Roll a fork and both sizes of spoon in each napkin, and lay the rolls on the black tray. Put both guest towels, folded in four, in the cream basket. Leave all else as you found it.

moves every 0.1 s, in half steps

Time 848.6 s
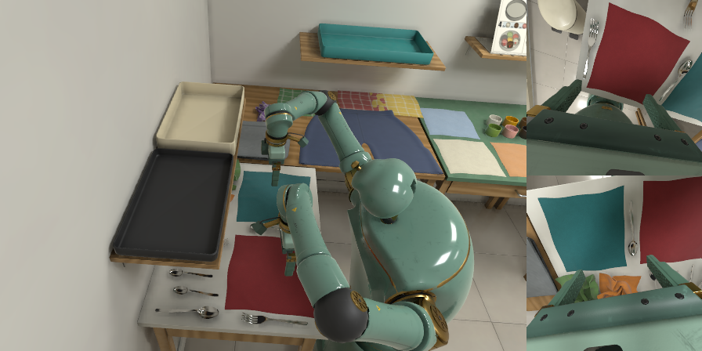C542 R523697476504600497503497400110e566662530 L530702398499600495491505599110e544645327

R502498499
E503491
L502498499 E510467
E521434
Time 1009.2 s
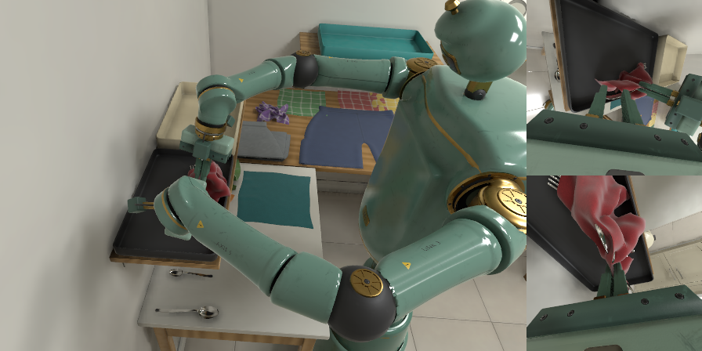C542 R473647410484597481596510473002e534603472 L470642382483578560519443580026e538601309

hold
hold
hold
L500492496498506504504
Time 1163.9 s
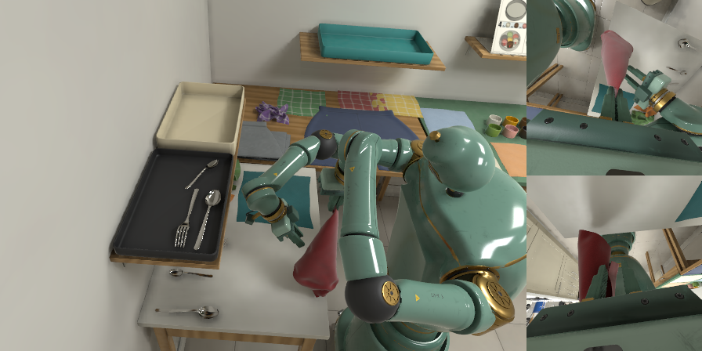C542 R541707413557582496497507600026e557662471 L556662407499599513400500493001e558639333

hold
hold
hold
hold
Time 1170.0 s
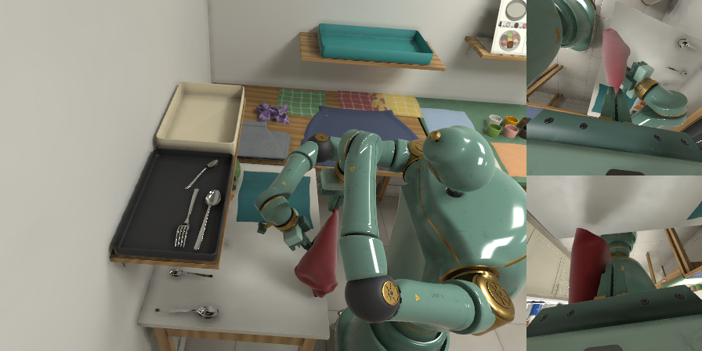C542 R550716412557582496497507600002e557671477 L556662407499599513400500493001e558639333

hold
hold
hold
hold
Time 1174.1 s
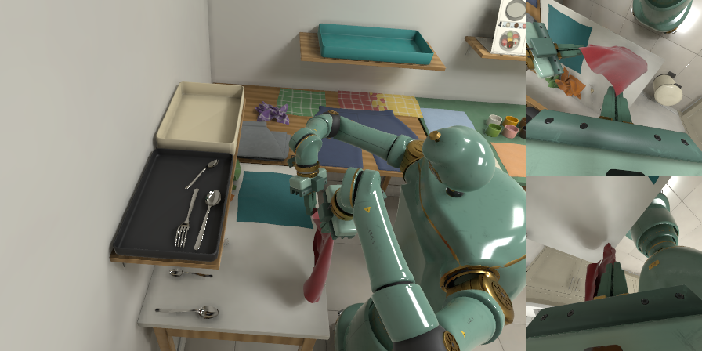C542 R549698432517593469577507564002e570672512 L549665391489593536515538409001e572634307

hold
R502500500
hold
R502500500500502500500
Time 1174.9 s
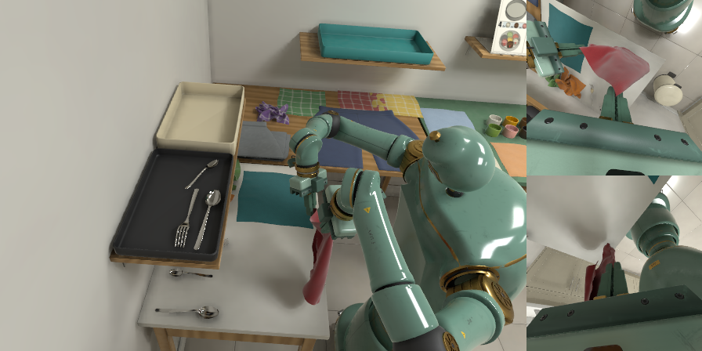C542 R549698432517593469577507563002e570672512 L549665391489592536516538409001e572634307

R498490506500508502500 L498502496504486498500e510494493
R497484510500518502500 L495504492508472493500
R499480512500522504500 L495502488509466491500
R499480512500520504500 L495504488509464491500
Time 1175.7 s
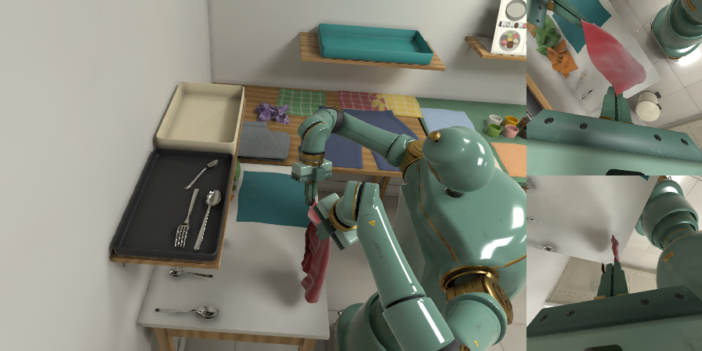C542 R548690436504594465591511540002e574670516 L547668387482590541558543431001e576634301

R496476504498522502500 L492506495509466485500
R496476504496520502500 L494504494509466487500
R496476504496520502500 L496504494509468487500
R494476506496522500500 L495506492509468487500
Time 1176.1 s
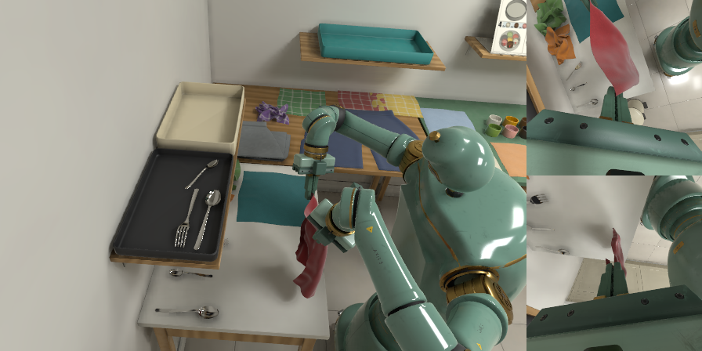C542 R547685437497593463596513524002e575669518 L545669386481589542577540450001e577634300

R494478506498522500500 L493506492509466487500
R494476506498522502500 L494506494509466487500e512494493
R496476506498522502500 L496504496509468487500
R496476506496522502500 L496504494509468487500
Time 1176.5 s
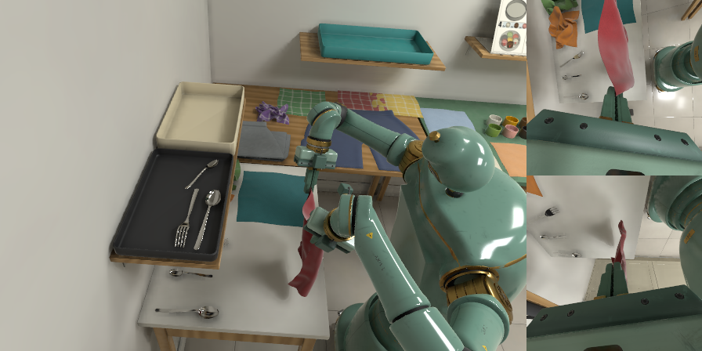C542 R546681439490592462599514508002e576667519 L544670385479588543590535473001e580634298

R496478506496520502500 L494506494507468487500
R494478504496520502500 L492506495509468487500
R494478504498522502500 L492506495509466487500
R496478504498522502500 L493506492509468487500
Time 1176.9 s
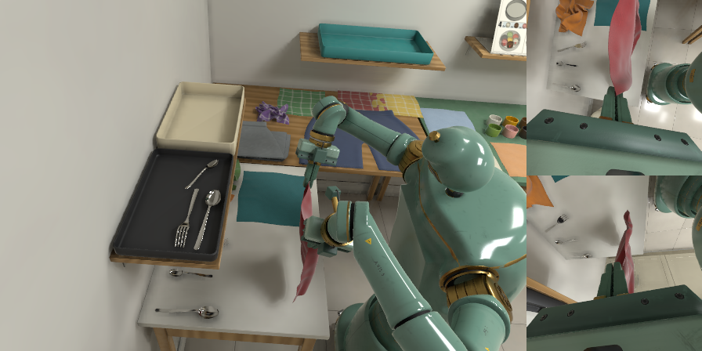C542 R544676440483591462598516492002e577665519 L542672384477587543596527499001e581634296

R498482504498516500500 L496504494505476490500
R498486504498510500500 L496502496504484494500
R498492504 L498502498502492498500
hold
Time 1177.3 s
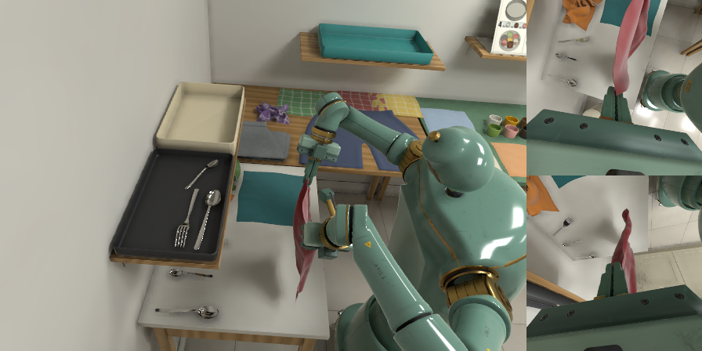C542 R544674441480591462598516486002e577664520 L541673383475587543597523509001e582634296

hold
hold
hold
hold
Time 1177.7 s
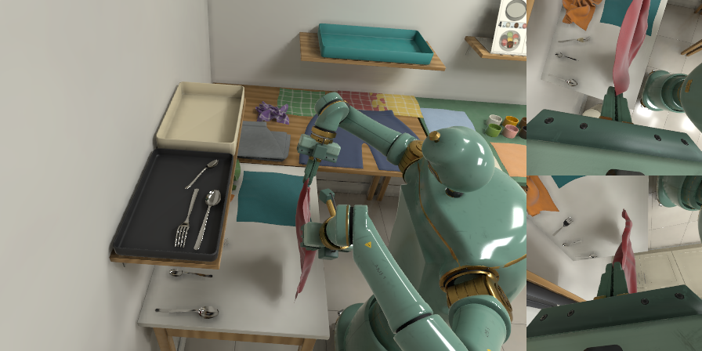C542 R544674441480591463598516486002e577664520 L542673383476587543597523509001e582634296

R502498500500502500500
hold
hold
hold
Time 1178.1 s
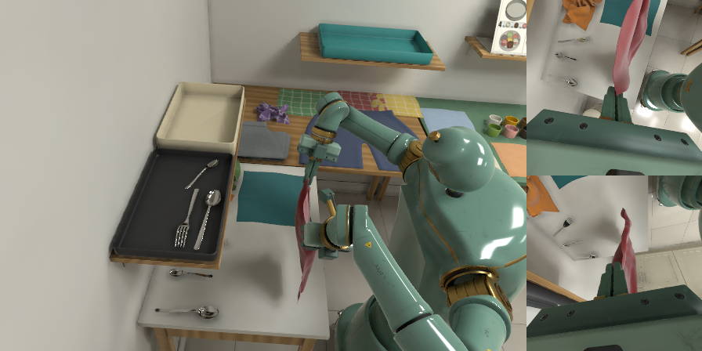C542 R544674441480591463598516485002e577663520 L542673383476587543597523509001e582634296

hold
hold
hold
hold
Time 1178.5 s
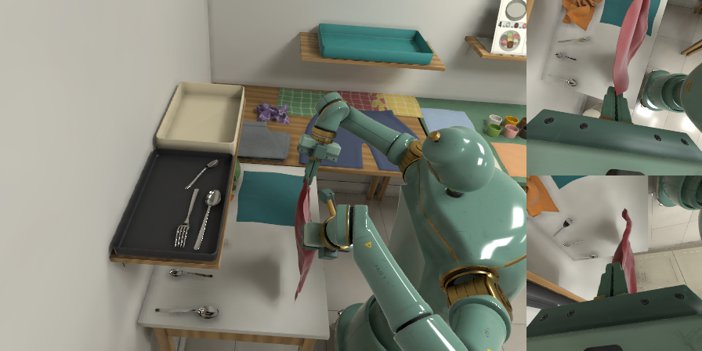C542 R544674441480591463598516485002e577663520 L542673383476587543597523509001e582634296

hold
hold
hold
hold
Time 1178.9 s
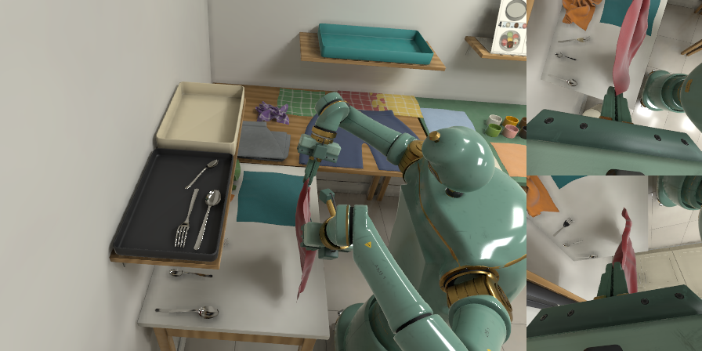C542 R544674441480591463598515485002e577663520 L542673383476587543597523509001e582634296

hold
hold
hold
hold
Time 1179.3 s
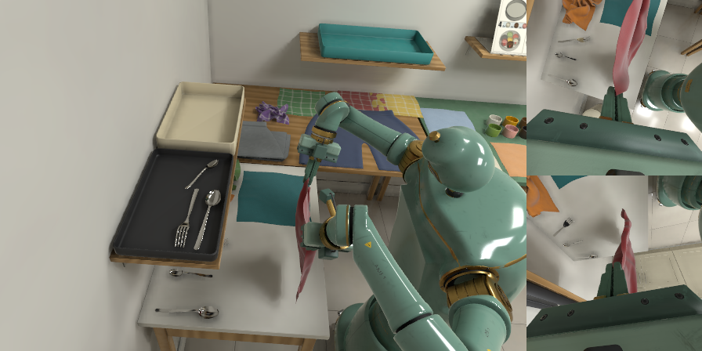C542 R544674441480591463598515485002e577663520 L542673383476587543597523509001e582634296

hold
hold
hold
hold
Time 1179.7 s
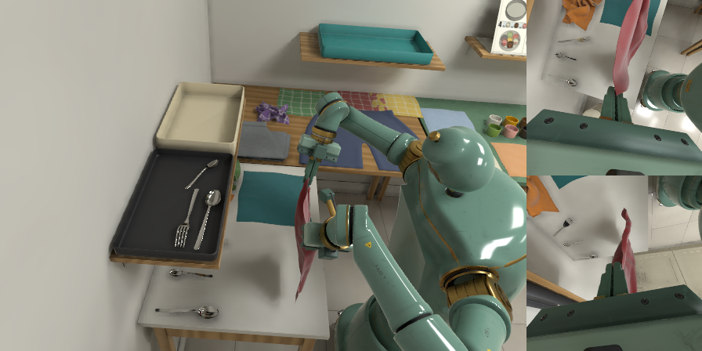C542 R544674441480591463598515485002e577663520 L542673383476587543597523509001e582634296

hold
hold
hold
hold
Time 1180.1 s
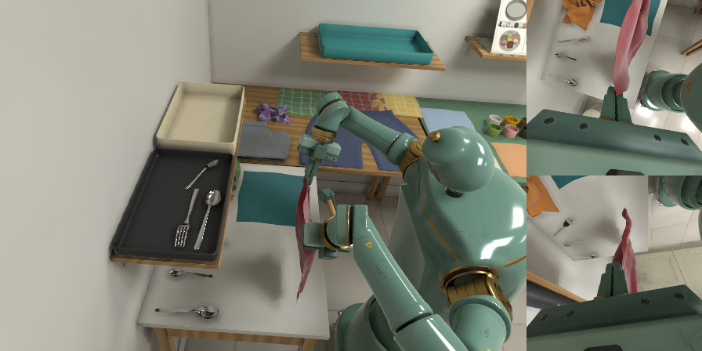C542 R544674441480591463598515485002e577663520 L542673383476587543597523509001e582634296

hold
hold
hold
hold
R514502499502498496500 L514500497500502494500
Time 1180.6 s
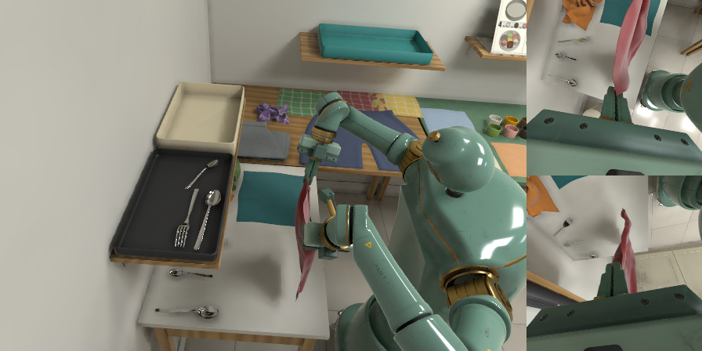C542 R544674441480591463598515485002e577663520 L542673383476587543597522509001e582634296

R530506502503496490500 L532504494497504488500
R552512503505492482500 L555512490493506482500e510492497
R570518503506490476500 L573518489490510477500e510492497
R576528503506488472500 L577528489490512473500e504498498
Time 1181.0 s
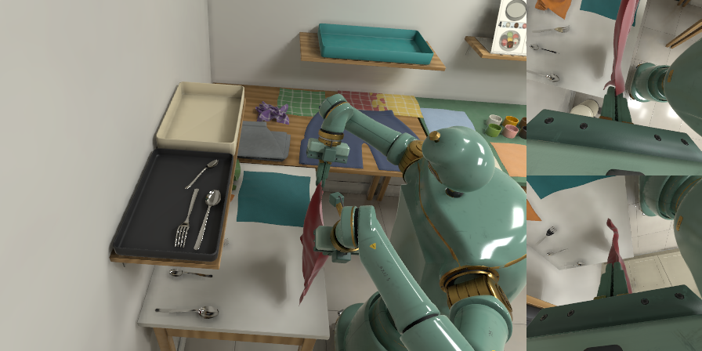C542 R556677441495594466600502491002e577664520 L554676381491591540600509503001e583633295

R570536501506488474500 L567540488490512473500
R550548501505492480500 L549554491493508478500
R528560502503496488500 L530562494495504488500
R504568504502500498500 L508570495498500500500
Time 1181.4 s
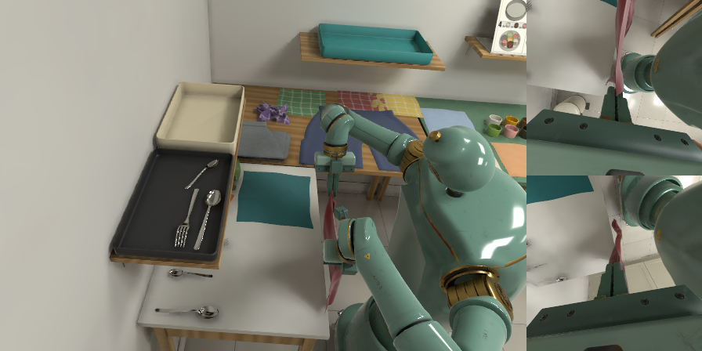C542 R565688442508595468599490496002e578669521 L562688379504593536600497498001e582637294

R488574503501502508500 L488572497501496508500
R476574500501506514500 L474570500501494514500
R468570500501508518500 L464564502501494518500e486522501
R458564503501508520500 L456560503501494520500e484520507
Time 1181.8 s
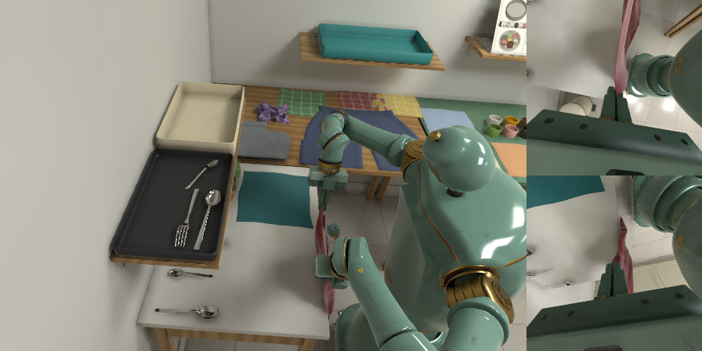C542 R559704442497595469600500492002e581678524 L556702380493593536600507501001e579643293

R452560505501508522500 L450560505501492522500
R450562505502508524500 L448562505502490524500
R450564505502508524500 L450560505502492524500
R448560505501508522500 L448556503501492522500
